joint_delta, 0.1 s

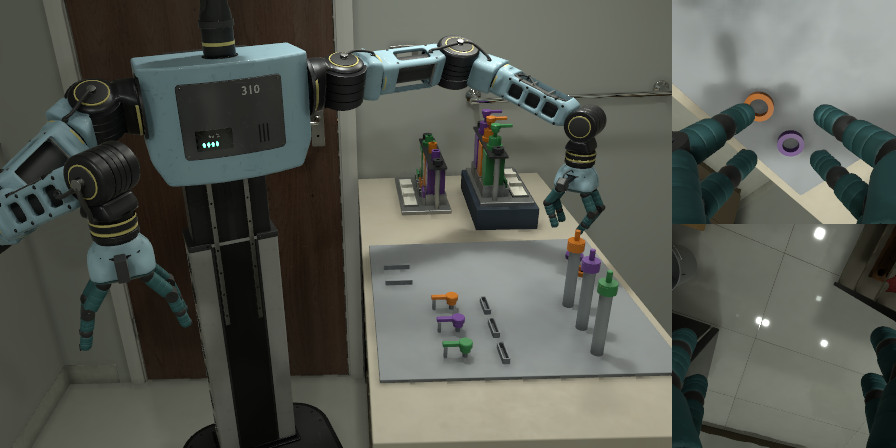R joints 56 45 -44 105 70 -114 -44, 471 -230 247, 0 0 -100, 0 100 0, 112, tips 19 -66 131, 19 66 131, -19 66 131, -19 -66 131. L joints 71 101 -94 73 101 -70 -3, 280 678 134, 0 -1 -100, -89 -46 1, 38, tips 18 27 131, 19 -27 131, -19 -27 131, -19 27 131. Torso joints 784. Base. Camera 1241 -199 720, -85 30 -43, 35 94 -4

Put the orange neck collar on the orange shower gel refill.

L464392440339582568396499t500500500i500500500m500500500r500501500
